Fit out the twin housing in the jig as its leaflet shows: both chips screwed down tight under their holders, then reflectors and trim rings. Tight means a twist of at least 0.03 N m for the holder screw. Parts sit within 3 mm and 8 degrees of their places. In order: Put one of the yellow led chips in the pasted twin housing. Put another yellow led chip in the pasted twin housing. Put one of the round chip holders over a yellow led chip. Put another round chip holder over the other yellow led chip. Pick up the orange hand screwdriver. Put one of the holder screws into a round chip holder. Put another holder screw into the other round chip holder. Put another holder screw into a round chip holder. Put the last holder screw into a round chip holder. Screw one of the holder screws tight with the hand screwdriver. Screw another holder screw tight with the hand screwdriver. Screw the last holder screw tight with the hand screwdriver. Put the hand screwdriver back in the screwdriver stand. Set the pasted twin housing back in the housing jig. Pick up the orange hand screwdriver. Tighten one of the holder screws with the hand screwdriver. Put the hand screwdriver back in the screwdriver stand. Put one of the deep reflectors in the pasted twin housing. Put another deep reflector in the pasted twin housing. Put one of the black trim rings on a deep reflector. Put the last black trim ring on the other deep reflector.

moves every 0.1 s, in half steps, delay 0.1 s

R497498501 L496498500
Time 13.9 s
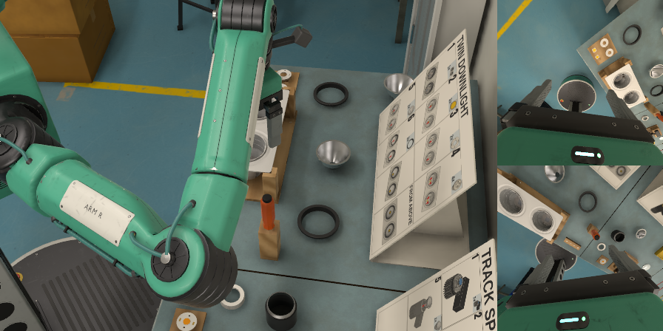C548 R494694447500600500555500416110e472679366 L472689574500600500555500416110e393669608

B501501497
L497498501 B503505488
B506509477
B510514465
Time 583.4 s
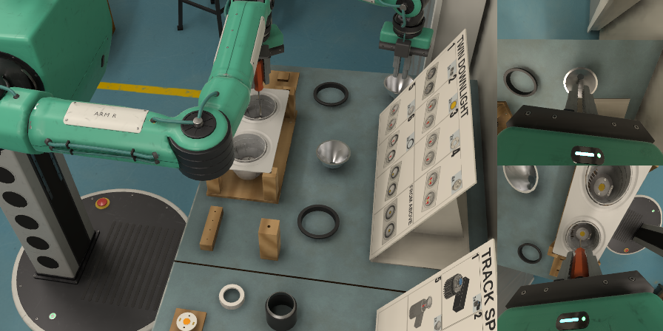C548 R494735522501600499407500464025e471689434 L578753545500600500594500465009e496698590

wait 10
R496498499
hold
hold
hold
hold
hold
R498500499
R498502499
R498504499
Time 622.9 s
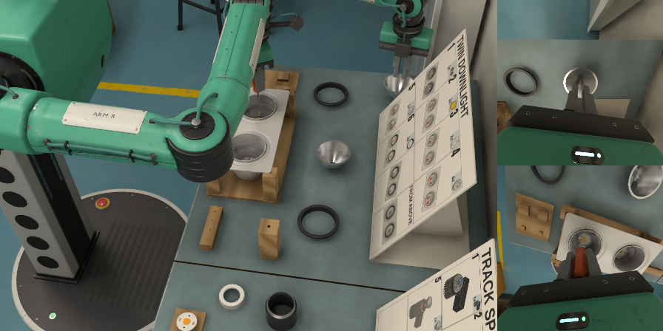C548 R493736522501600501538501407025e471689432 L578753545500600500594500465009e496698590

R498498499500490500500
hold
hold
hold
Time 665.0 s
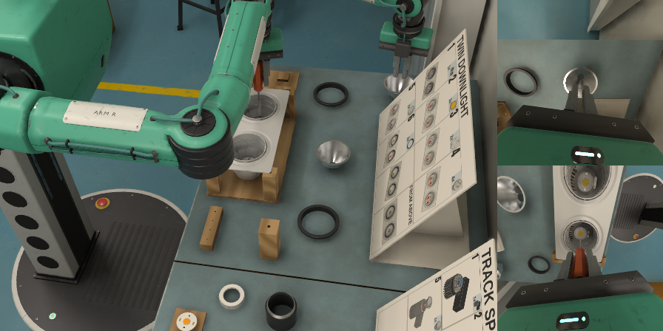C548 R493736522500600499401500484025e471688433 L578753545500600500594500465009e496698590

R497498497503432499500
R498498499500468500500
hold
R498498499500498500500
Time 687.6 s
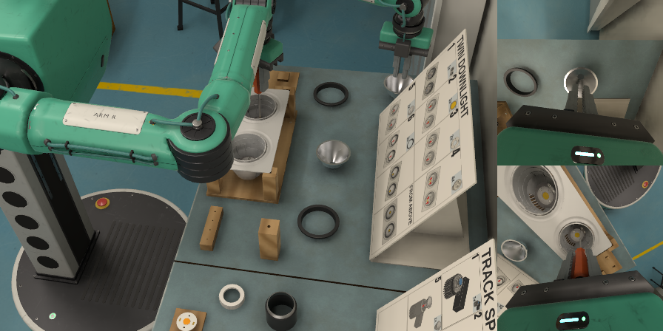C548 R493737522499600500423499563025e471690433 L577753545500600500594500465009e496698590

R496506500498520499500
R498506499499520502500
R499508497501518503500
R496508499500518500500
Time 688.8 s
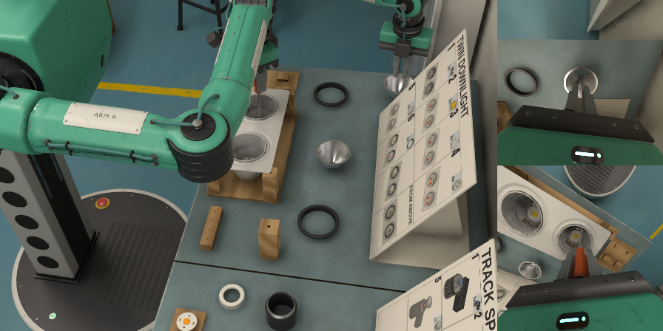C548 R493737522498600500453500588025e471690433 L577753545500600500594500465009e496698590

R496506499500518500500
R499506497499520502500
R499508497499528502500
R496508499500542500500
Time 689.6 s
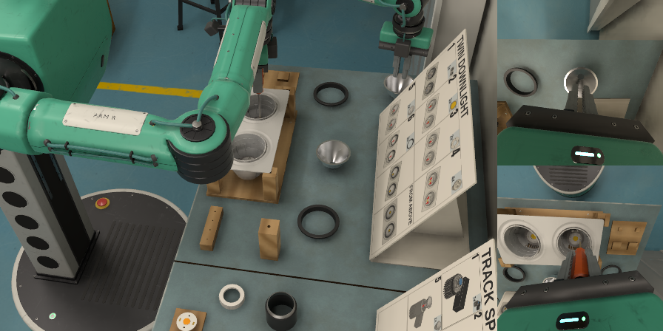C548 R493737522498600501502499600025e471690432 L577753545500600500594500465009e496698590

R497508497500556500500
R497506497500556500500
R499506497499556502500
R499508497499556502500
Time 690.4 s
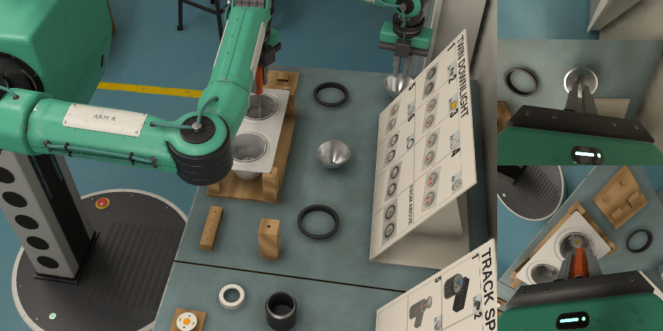C548 R493737523499600502573499569025e471691432 L577753545500600500594500465009e496698590

R496496499500498500500
R499496497500492500500
R496496499500494500500
hold
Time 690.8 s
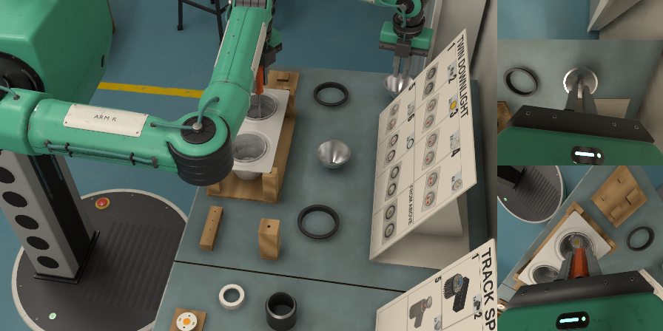C548 R493737522498600502573500569025e471691432 L577753545500600500594500465009e496698590

R496496499
R499496497
hold
R498496499
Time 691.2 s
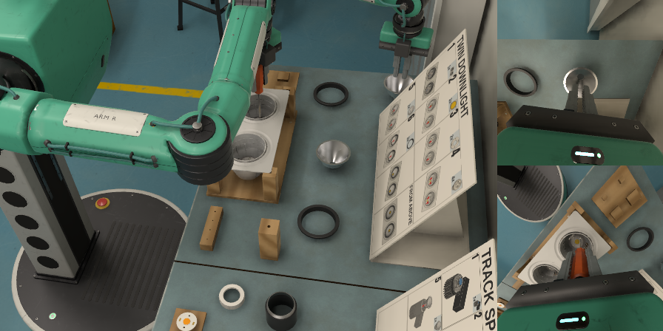C548 R493737522499600502572500569025e471691432 L578753545500600500594500465009e496698590

hold
R496496499
R496496499
hold
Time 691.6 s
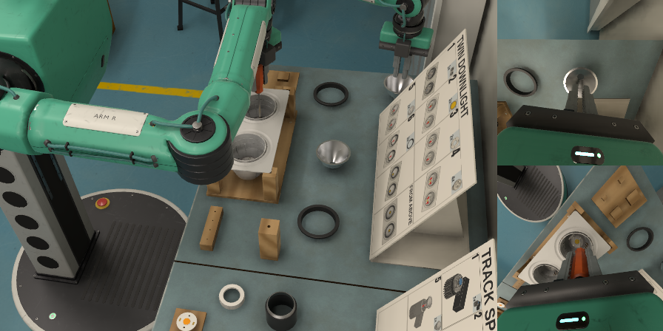C548 R493737522499600502572500569025e471690432 L578753545500600500594500465009e496698590

R498496499
hold
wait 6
R498498499500480500500
R498498499500446500500
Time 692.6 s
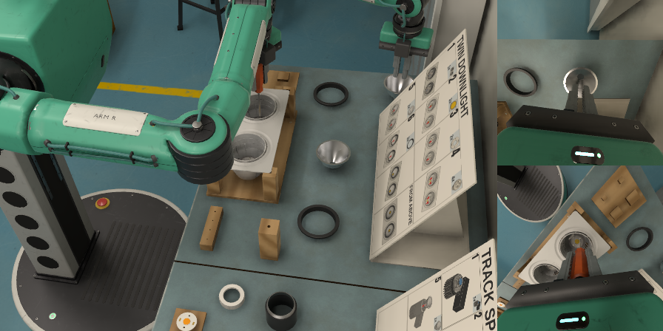C548 R493736523498600502572500569025e471690432 L578753545500600500594500465009e496698590

R498498499500422500500
R496498499501414498500
R496496499501414498500
R496496499501412498500
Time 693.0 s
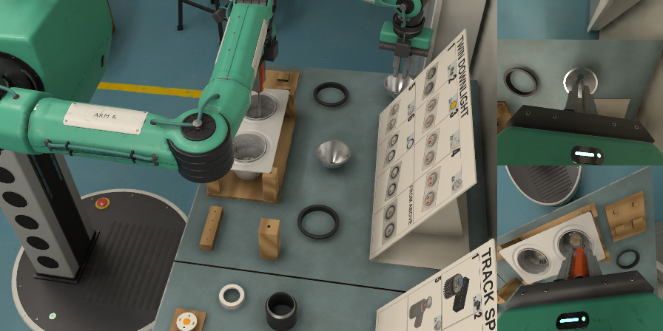C548 R493736523498600501531500595025e471690433 L578753545500600500594500465009e496698590

R498498499500412500500
R498498499500414500500
R498498499500414500500
R497498497503412499500
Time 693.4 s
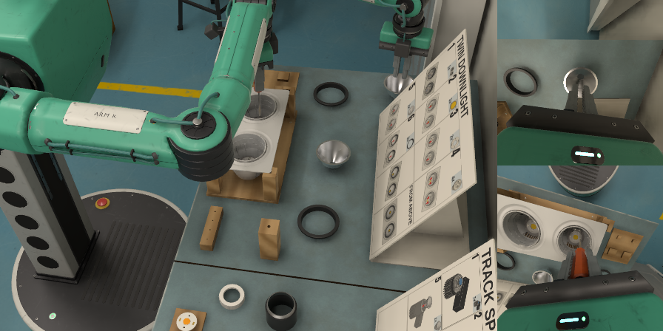C548 R493736523498600500468500595025e471689433 L578753545500600500594500465009e496698590

R497498497503414499500
R497498497501414498500
R498498499500412500500
R498498499500412500500
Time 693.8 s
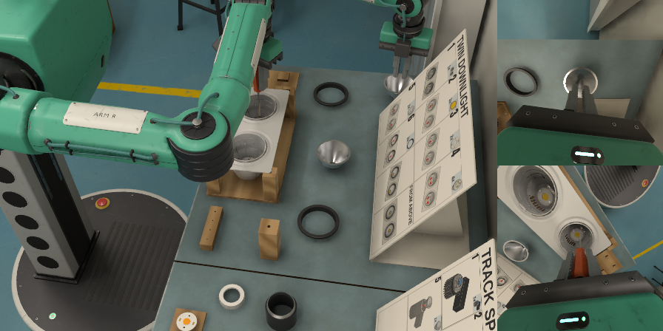C548 R493736522499600499418500557025e471689433 L578753545500600500594500465009e496698590

R498498499500412500500
R497498497501414498500
R496498499501414498500
R498498499500414500500
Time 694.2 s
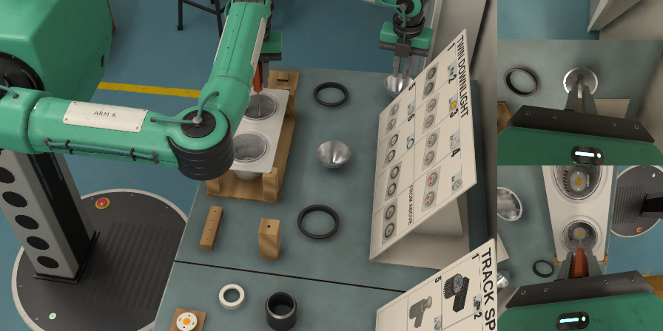C548 R493736522500600499400500496025e471689433 L578753545500600500594500465009e496698590

R500498500500414500500
R500498500500412500500
R498498499500430500500
R499498497500466500500
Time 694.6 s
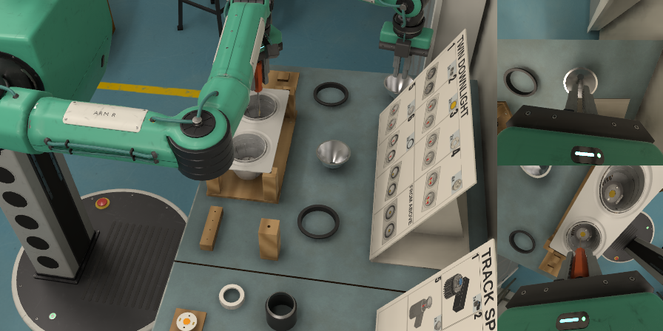C548 R493736522501600499422500437025e471689433 L578753545500600500594500465009e496698590

hold
hold
R496498499500500500500
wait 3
R498498499
R498500499
R498502499
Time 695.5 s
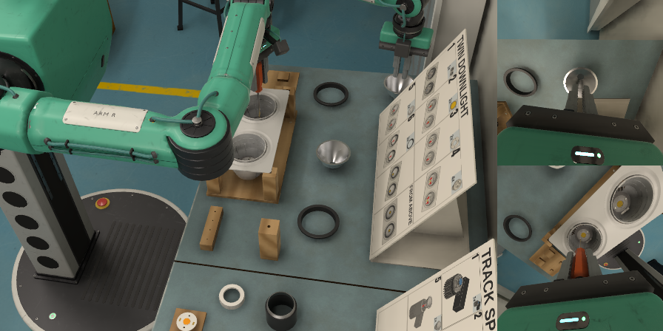C548 R493736522500600499433500426025e471689433 L578753545500600500594500465009e496698590

R498504499
R498504499
R498504499
hold
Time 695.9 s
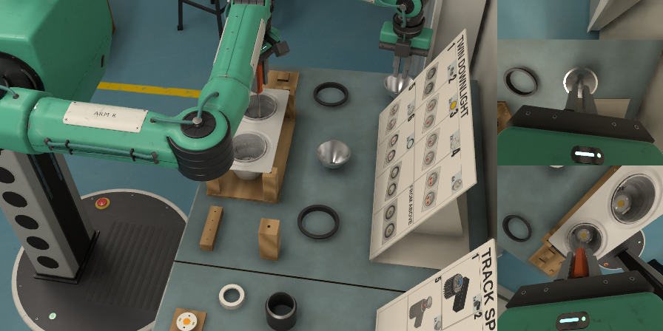C548 R493737522500600499433500426025e471689433 L578753545500600500594500465009e496698590

R498502499
hold
R498504499
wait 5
R496506499
R496506499501512498500
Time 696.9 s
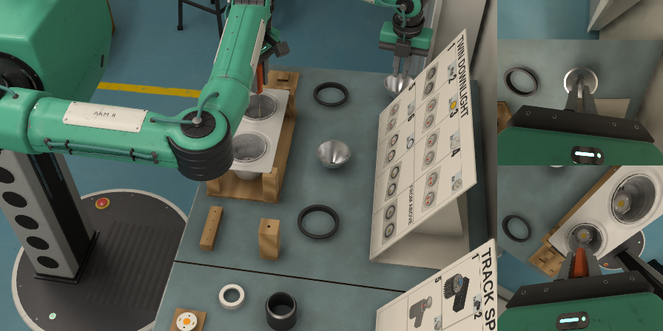C548 R493737523500600499433500426025e471689433 L577753545500600500594500465009e496698590

R498506499500532500500
R498506499500548500500
R496506499500556500500
R498506499500548500500
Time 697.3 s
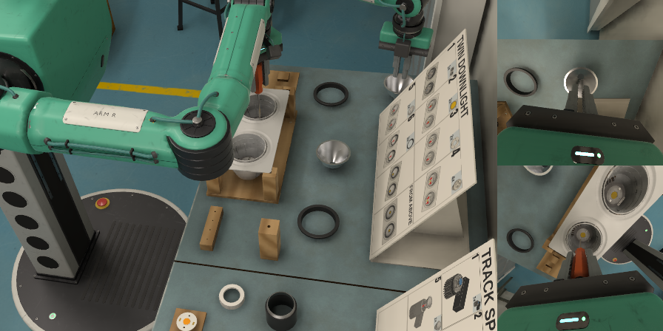C548 R493737523501600499416500445025e471689433 L577753545500600500594500465009e496698590

R499506497502534501500
R499506497502524501500
R496506499501520498500
R496506499501518498500
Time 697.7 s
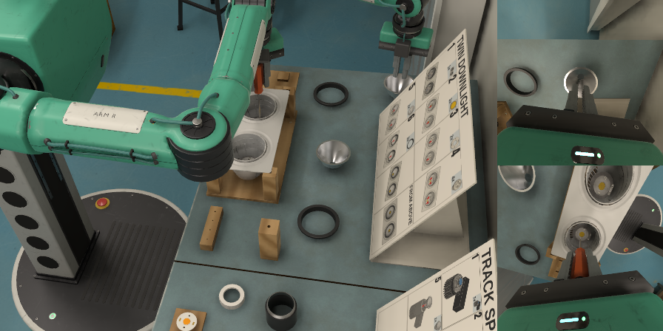C548 R493737522500600499406499466025e471690433 L577753545500600500594500465009e496698590

R498506499500518500500
R496506499500520500500
R496506499500520500500
R496506499500518500500
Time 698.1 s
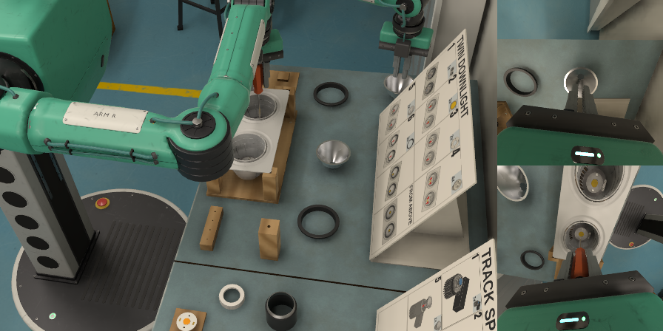C548 R493737522501600499402500479025e471690433 L577753545500600500594500465009e496698590

R498498499500498500500
hold
hold
hold
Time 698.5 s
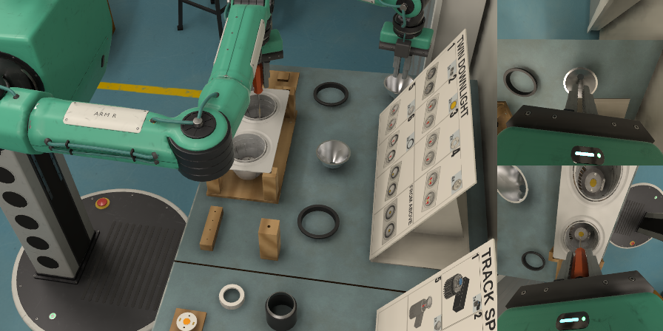C548 R493737522500600499402500479025e471690433 L578753545500600500594500465009e496698590

hold
hold
R498502499
R498504499
R498508499
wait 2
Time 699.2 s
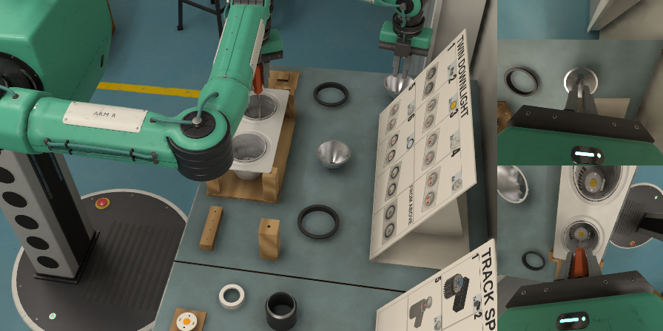C548 R493737522501600499402500479025e471689433 L577753545500600500594500465009e496698590

hold
hold
R498506499
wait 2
R498506499500502500500
R496506499501506498500
R496506499501508498500
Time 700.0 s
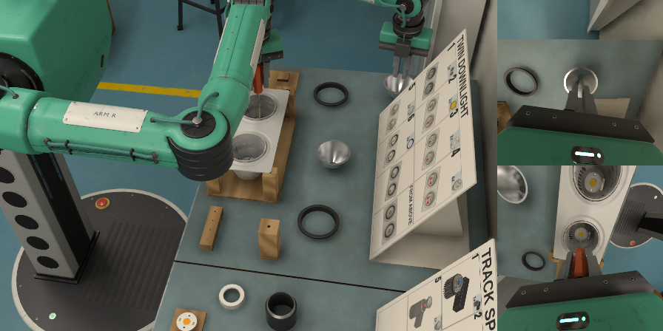C548 R493737522500600499402500480025e471690433 L577753545500600500594500465009e496698590

R498506499500508500500
hold
R498506499500504500500
R498498499500500500500
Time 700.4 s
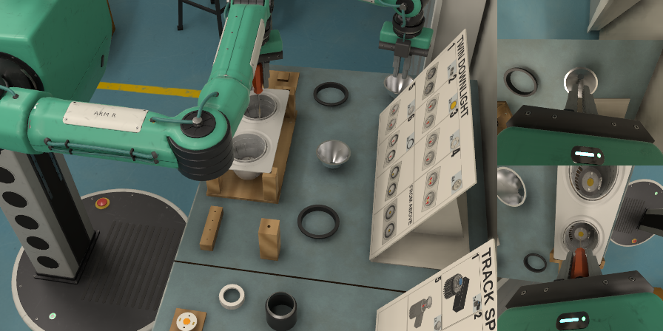C548 R493737522500600498401500484025e471689433 L577753545500600500594500465009e496698590

hold
hold
hold
hold
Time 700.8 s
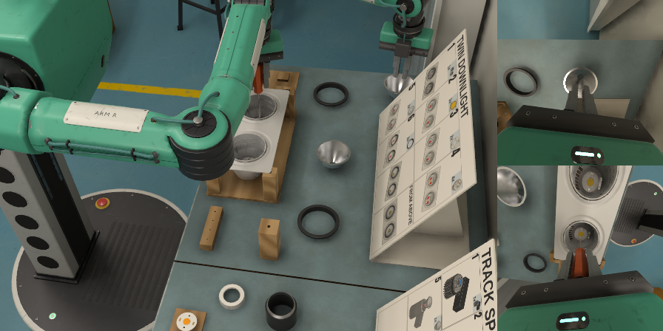C548 R493737522500600498401500484025e471689433 L578753545500600500594500465009e496698590

R498496499 L496498499500500500540
R498492499 L496498499500500500540
R498486499 L496498499500500500540
R498478499 L496496500500500500540
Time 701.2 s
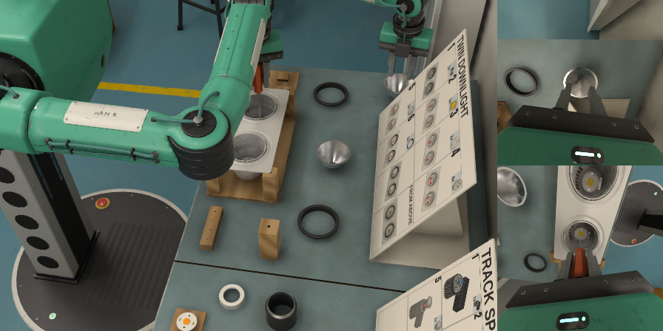C548 R493737523500600498401500484025e471689434 L578753545499600500594500465044e496698590

R499468497 L496496500500500500537
R497458497
R498448493
R498440489
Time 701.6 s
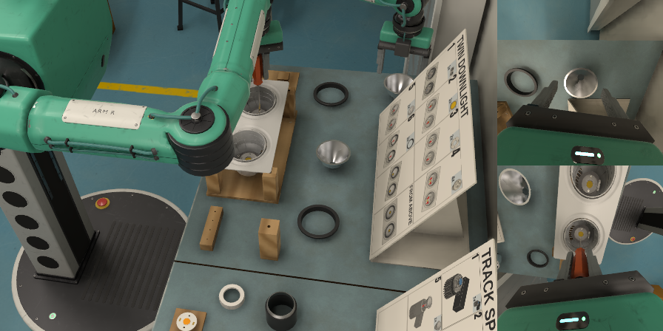C548 R493730523500600500401500484025e471687433 L577753545499600500594500465086e496698591

R496436473496498499500
R498442456494494500500e491452475
R498454433494486500500e483444457
R499466416493478502500
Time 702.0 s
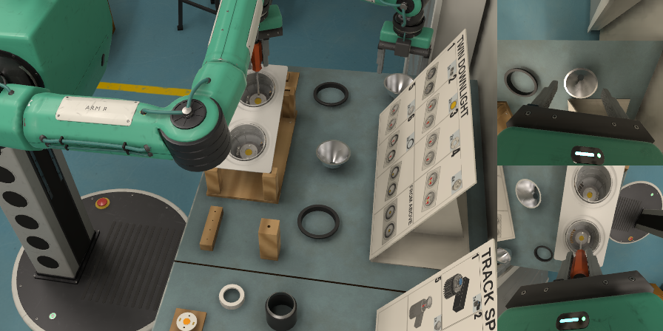C548 R494718518501600502402502481026e470680429 L578753545499600500594501465086e496698590

R497482402495474502500
R500490397492472505500
R498496394494470504500 L497500497
R497498393494468504500 L496502499
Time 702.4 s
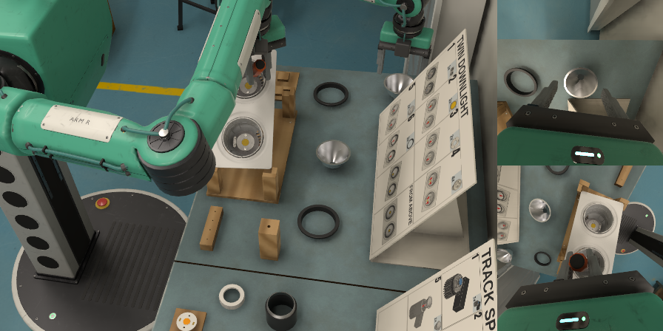C548 R495715500502600502407502464026e464676414 L578753545499600500594501465086e496698590

R495500391495466502500 L496504499
R500500395495466502500 L496506499
R501502393497466501500 L496508499
R502500396500468500500 L496510499501500498500
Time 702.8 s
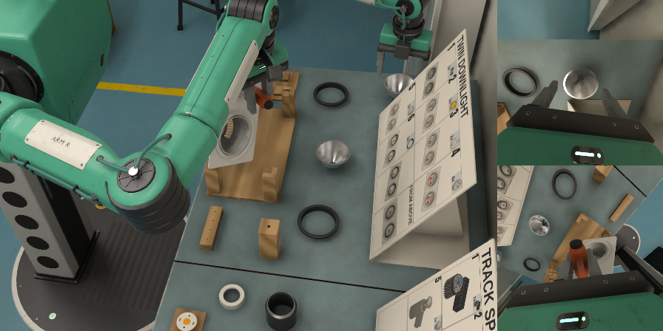C548 R495715478501600500417501444025e455678399 L577755545499600500594501465086e495698590

R500496401500470500500 L496510499
R502496406499472502500 L497508501
R501500408499474502500 L499508502
R501502410500476500500e451506455 L498510499
